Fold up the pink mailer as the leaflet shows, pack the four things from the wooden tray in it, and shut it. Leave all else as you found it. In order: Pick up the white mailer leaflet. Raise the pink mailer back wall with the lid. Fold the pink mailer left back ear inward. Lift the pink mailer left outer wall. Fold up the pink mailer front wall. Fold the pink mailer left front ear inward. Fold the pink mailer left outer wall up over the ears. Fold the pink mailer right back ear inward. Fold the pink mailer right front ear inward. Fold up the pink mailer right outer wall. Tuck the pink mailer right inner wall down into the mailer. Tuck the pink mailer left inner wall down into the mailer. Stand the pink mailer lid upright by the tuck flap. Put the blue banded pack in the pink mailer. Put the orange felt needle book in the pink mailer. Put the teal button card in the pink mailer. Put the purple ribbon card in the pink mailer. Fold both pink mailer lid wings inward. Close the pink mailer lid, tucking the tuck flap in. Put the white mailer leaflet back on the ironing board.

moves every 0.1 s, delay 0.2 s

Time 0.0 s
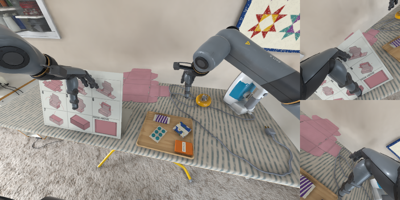C543 R548582357500600500515500599096t517487622i529606624m506607625r482607621e614558281 L445568330500600501485501401096t517513622i529394623m506393625r482393621e380559254 E509542

hold
R500498500 L500498500
R500494500e500494500 L500494500e500494500
R500488500e500488500 L500488500e500488500
R500483499e500483500 L500483499e500483499
R500478499e500480500 L500478499e500480501
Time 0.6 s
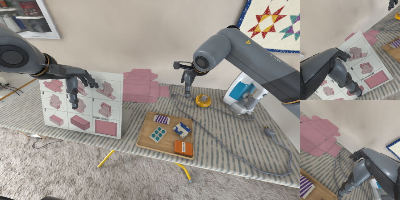C543 R548582357500600500515500599096t517487622i529606624m506607625r482607621e614558281 L445567330500600501485501401096t517513622i529394623m506393625r482393621e380559254 E509542

R500474500e499477501 L500474500e500476502
R500477500e500477500 L500477500e500477501
R500478500e500479500 L500478500e500479500
R500479500e500479500 L500479500e500479500
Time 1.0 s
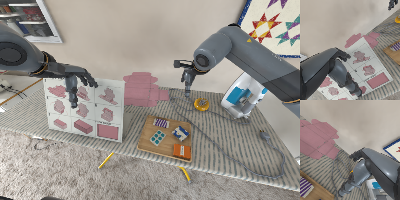C543 R548580357500600500515500599096t517487622i529606624m506607625r482607621e614557281 L445566330500600501485501401096t517513622i529394623m506393625r482393621e380558255 E509542

R500479500e500479500 L500479500e500479500
R500480500e500480500 L500481500e500480500
R500480500e500480500 L500480500e500480500
R500480500e500480500 L500479499e500480500
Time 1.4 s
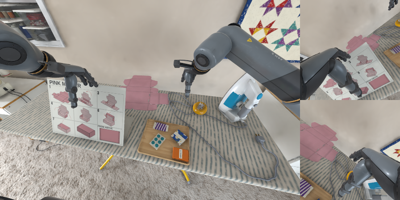C543 R548580357500600500515500599096t517487622i529606624m506607625r482607621e614557282 L445566330500600501485501401096t517513622i529394623m506393625r482393621e380558255 E509542

R500480499e500480500 L500479499e500479501
R500483499e500482500 L501483500e499482500
R500484500e500484500 L500485500e500484500
R500483500e500483500 L500483500e500484500
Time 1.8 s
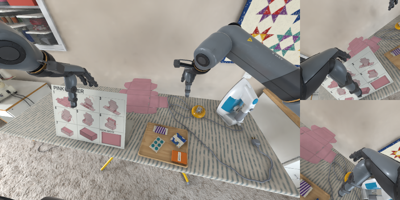C543 R548580357500600500515500599096t517487622i529606623m506607625r482607621e614556282 L445566330500600501485501401096t517513622i529394623m506393625r482393621e380557255 E509542

R500483500e500483500 L500483500e500483500
R500484500e500484500 L500484500e500484500
R500485500e500485500 L500485500e500485500
R500484500e500484500 L500484500e500484500
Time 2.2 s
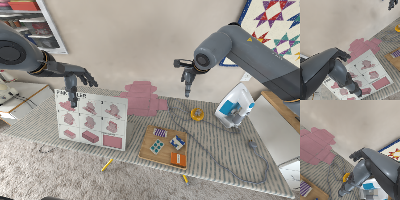C543 R548580357500600500515500599096t517487622i529606624m506607625r482607621e614557282 L445566330500600501485501401096t517513622i529394623m506393625r482393621e380558255 E509542

R500483500e500483500 L500483500e500483500
R500484500e500484500 L500485499e500484499
R500490500e501487499 L500490499e500487498
R500496499
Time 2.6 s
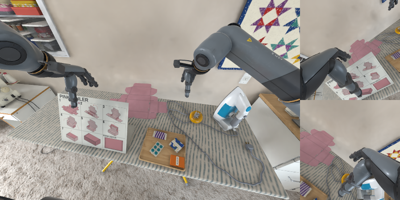C543 R548580357500600500515500599096t517487622i529606624m506607625r482607621e614557281 L445566330500600501485501401096t517513622i529394623m506393625r482393621e380558255 E509542

L500499500
hold
hold
hold
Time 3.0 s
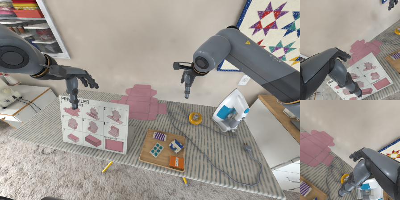C543 R547582357500600500515500599096t517487622i529606623m506607625r482607621e614557281 L445567330500600501485501401096t517513622i529394623m506393625r482393621e379559254 E509542

hold
B500500504
B500500510
B500500519
B500500527
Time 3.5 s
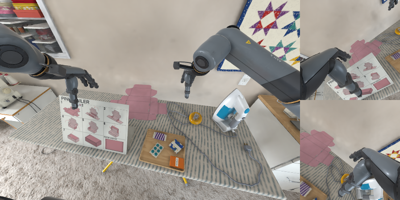C543 R547582357500600500515500599096t517487622i529606624m506607625r482607621e613557282 L445567330500600501485501401096t517513622i529394623m506393625r482393621e379559254 E509542

B500500534
R498499500 B500500540
B500500546
R499500500 L499500499 B500500552
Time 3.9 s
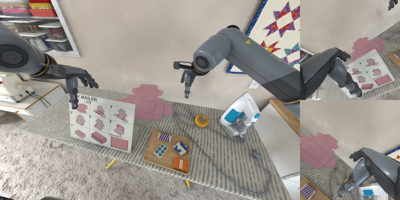C543 R547582357500600500515500599096t517487622i529606623m506607625r482607621e612557283 L445567330500600501485501401096t517513622i529394623m506393625r482393621e379559252 E509542

B500500557
B500500563
R499499500 B500500568
B500500572
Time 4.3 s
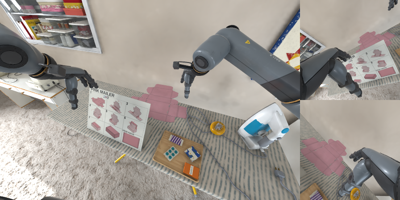C543 R547582357500600500515501599096t517487622i529606623m506607625r482607621e612557284 L445567329500600501485501401096t517513622i529394623m506393625r482393621e378559251 E509542

B500500575
L499499499 B500500578
B500500581
B500500583
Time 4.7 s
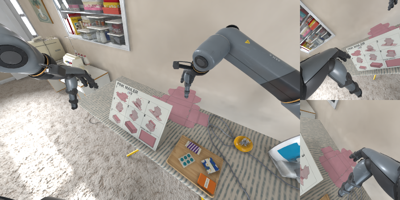C543 R547581357500600499515501599096t517487622i529606623m506607625r482607621e611557285 L445567329500600501485501401096t517513622i529394623m506393625r482393621e378559250 E509542

R499500499 B500500584
B500500584
B500500584
B500500582
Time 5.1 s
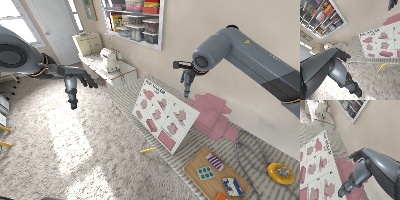C543 R547582357500600499515501599096t517487622i529606623m506607625r482607621e611557285 L445567329501600501485501401096t517513622i529394623m506393625r482393621e378559250 E509542

B500500580
B500500578
B500500575
B500500572
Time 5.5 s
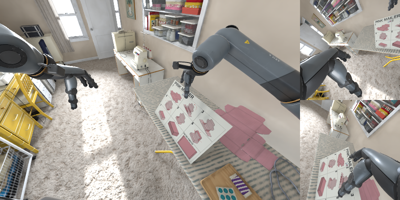C543 R547582357500600499515501599096t517487622i529606623m506607625r482607621e612557285 L445567329501600501485501401096t517513622i529394623m506393625r482393621e379559250 E509542

B500500567
L501500500 B500500563
B500500556
B500500551
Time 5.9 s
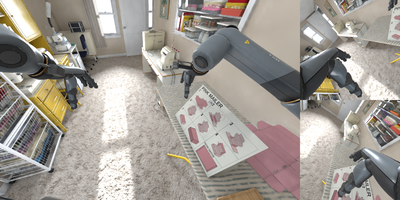C543 R547582357500600499515501599096t517487622i529606623m506607625r482607621e612557284 L445567329501600501485501401096t517513622i529394623m506393625r482393621e379559251 E509542

R502499500 B500500544
B500500538
B500500531
R501500499 B500500524
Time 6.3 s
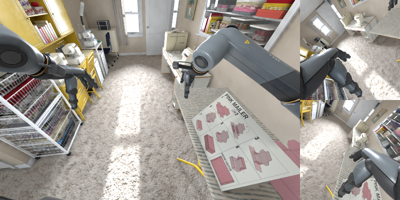C543 R547581357500600500515500599096t517487622i529606623m506607625r482607621e613557283 L445567329501600501485501401096t517513622i529394623m506393625r482393621e379559253 E509542

L501500500 B500500517
R502500499 L502500500 B500500509
B502500503
B509500500
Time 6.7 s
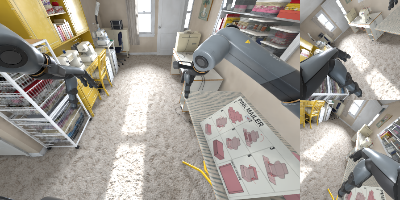C543 R547581357500600500515500599096t517487622i529606623m506607625r482607621e614557282 L445567330501600501485501401096t517513622i529394623m506393625r482393621e380559254 E509542

R501501501 B520500499
B533500499
B543500499
L501502508 B551500499
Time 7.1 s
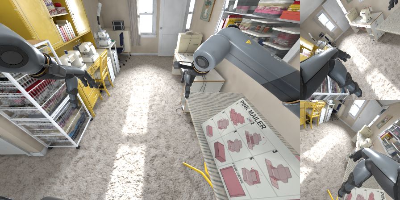C542 R548581357500600500515500599096t517487622i529606624m506607625r482607621e614557286 L445567330501600501485501401096t517513622i529394623m506393625r482393621e380559259 E509542

B557500499
B560500499
B561500499
B559500498
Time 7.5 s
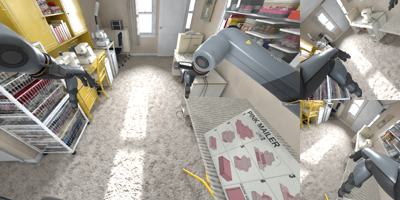C543 R548582357500600499515501599096t517487622i529606623m506607625r482607621e614557284 L445567330500600501485501401096t517513622i529394623m506393625r482393621e380558257 E509542

B554500499
B546500499
B537500499
B527500499
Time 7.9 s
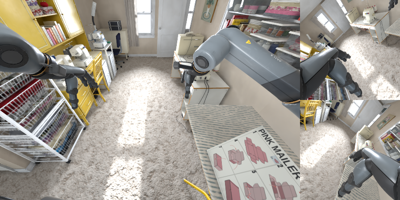C543 R548582356500600499515501599096t517487622i529606623m506607625r482607621e614557282 L445567329500600500485500401096t517513622i529394623m506393625r482393621e380558255 E509542

B516500500
B505500499
B500500494
B499500486
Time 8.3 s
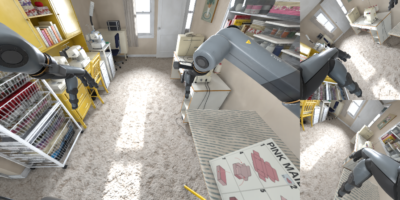C543 R548582356500600499515501599096t517487622i529606623m506607625r482607621e614557280 L445567329500600500485500401096t517513622i529394623m506393625r482393621e379558253 E509542

B499500476
L502501502 B500500468
R503501502 B500500461
L502500502 B500500455
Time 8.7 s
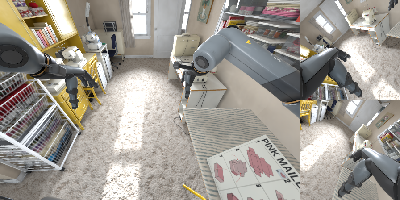C543 R548581357500600500515500599096t517487622i529606623m506607625r482607621e615557280 L445567330501600501485501401096t517513622i529394623m506393625r482393621e381559257 E509542

B500500448
R501499498 B500500442
B500500436
L501500500 B500500431
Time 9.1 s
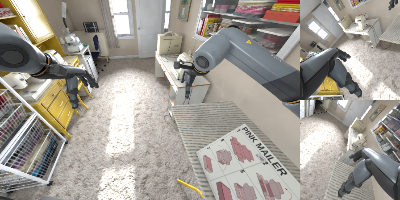C543 R548581357500600500515501599096t517487622i529606623m506607625r482607621e616557278 L445567330500600501485501401096t517513622i529394623m506393625r482393621e381558257 E509542

B500500427
L502500500 B500500424
R501500499 B500500422
B500500419
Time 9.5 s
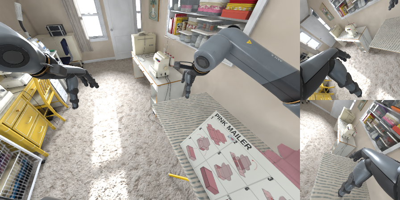C543 R548582357500600499515501599096t517487622i529606623m506607625r482607621e616557277 L446567330500600501485501401096t517513622i529394623m506393625r482393621e381558258 E509542

L500499499 B500500418
B500500417
B500500418
B500500419
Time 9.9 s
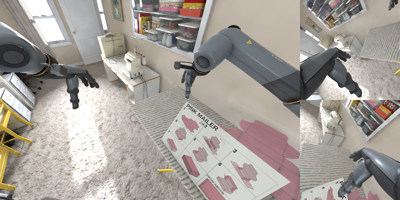C543 R548581357500600500515500599096t517487622i529606623m506607625r482607621e616557277 L446567330500600501485501401096t517513622i529394623m506393625r482393621e381558258 E509542

B500500421
B500500424
B500500427
B500500432
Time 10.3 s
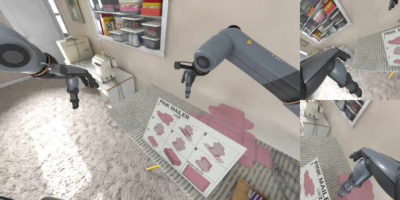C543 R548582357500600500515501599096t517487622i529606623m506607625r482607621e616557277 L446567330500600501485501401096t517513622i529394623m506393625r482393621e381558258 E509542

B500500437
B500500444
L499500499 B500500450
B500500456
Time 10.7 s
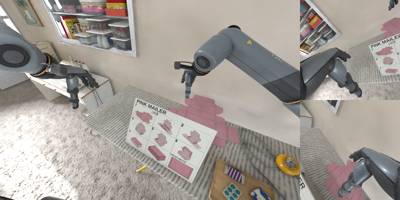C543 R548582357500600500515501599096t517487622i529606623m506607625r482607621e615557279 L446567330500600501485501401096t517513622i529394623m506393625r482393621e380558257 E509542

R498499500 B500500463
B500500471
L499500500 B500500479
B500500487
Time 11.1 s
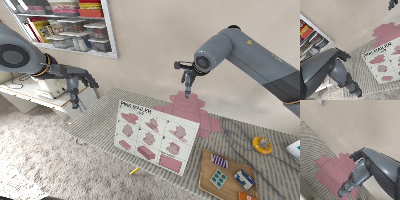C543 R548581357500600500515500599096t517487622i529606623m506607625r482607621e614557280 L446567330500600501485501401096t517513622i529394623m506393625r482393621e380558256 E509542

R498500500 L498500499 B500500494
hold
hold
hold
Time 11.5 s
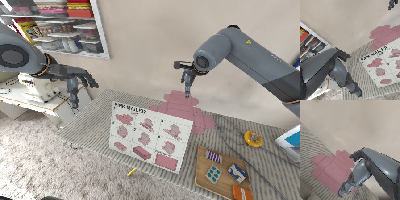C543 R547582357500600500515500599096t517487622i529606623m506607625r482607621e614557281 L445567330500600501485501401096t517513622i529394623m506393625r482393621e379559254 E509542

hold
hold
hold
R499500499500500501500
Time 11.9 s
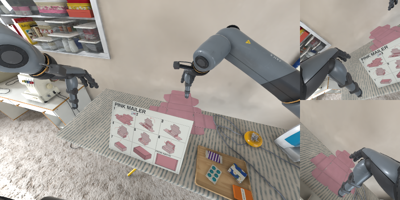C543 R548581357500600500515500599096t517487622i529606623m506607625r482607621e614557281 L445567330500600501485501401096t517513622i529394623m506393625r482393621e380559254 E509542

R498501497499500503500
R498502495498501505500e504498496
R498502493497502506500e505497495
R497502490496502508500e507498493
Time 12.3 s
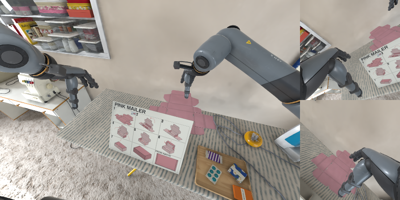C543 R547582356497600499515502599096t517487622i529606623m506607625r482607621e615557280 L445567330501600501485501401096t517513622i529394623m506393625r482393621e380559254 E509542

R495502488495502511500e507499492
R494501486494503513500e509500490
R492500484493504515500e509498489
R492499482491506517500e509497488
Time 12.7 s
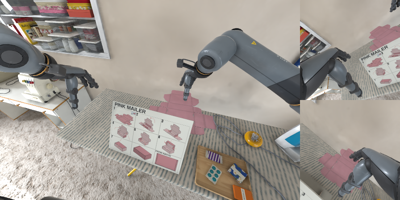C543 R544582351483598492518511598096t517487622i529606623m506607625r482607621e618556277 L445567330500600501485501401096t517513622i529394623m506393625r482393621e380558254 E509542

R492496480490507519500e510497486
R491494479489508521500e511497484
R491490479487510522500e512496483
R491486479485512524500e511493481 Le500500501
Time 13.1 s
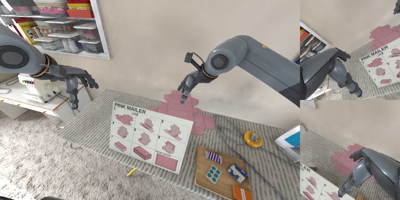C543 R540582343456588482522529593096t517487622i529606623m506607625r482607621e622555271 L445568330500600501485501401096t517513622i529394623m506393625r482393621e380559254 E509542

R492483480483513526500e511494479
R494478482482515527500e510494478
R496473485480517528500e510490476
R499470488477519529500e510489474
